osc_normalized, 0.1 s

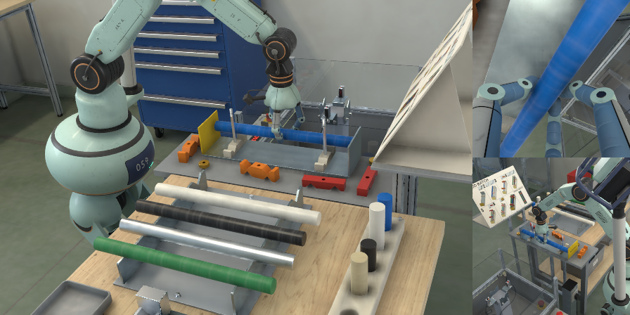R 520 48 951, -2 0 -100, 1 100 0, 21, tips 0 -26 147, 10 11 143, -10 11 142. Base. Camera 1054 -1213 1687, -41 76 -50, 90 42 -11

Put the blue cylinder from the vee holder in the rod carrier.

[0.000, 0.000, -0.034, 0.000, 0.000, 0.000, 0.91, 0.000, 0.000, 0.000, 0.000, 0.000, 0.000, 0.000, 0.000, 0.000, 0.000, 0.000, 0.000]
